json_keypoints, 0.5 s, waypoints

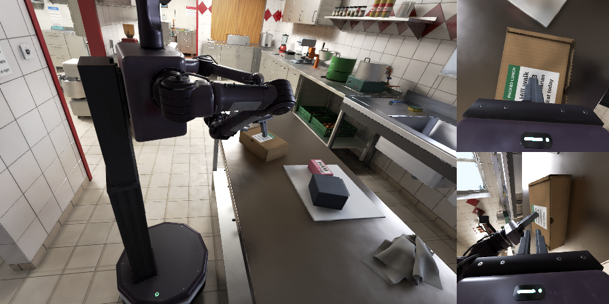R 463 13 157, 91 10 -40, -40 -4 -91, 10. L 598 24 89, 8 -42 -91, -98 -19 0, 0. Base. Camera -72 -754 604, 42 73 -54, 89 -45 8
{"right": {"points": [353.9, 1.1, 205.7, 469.0, 13.5, 170.9, 457.0, 12.1, 143.5]}, "left": {"points": [588.5, 74.1, 198.0, 588.5, 22.4, 89.3, 608.1, 26.2, 89.3]}, "base": [0.0, 0.0, 0.000]}

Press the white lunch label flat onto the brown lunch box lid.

{"right": {"points": [353.8, 1.6, 205.5, 469.1, 13.3, 171.0, 457.0, 12.3, 143.5]}, "left": {"points": [554.2, 70.2, 200.3, 554.0, 18.7, 91.5, 573.7, 22.4, 91.5]}, "base": [0.0, -0.2, 0.000]}
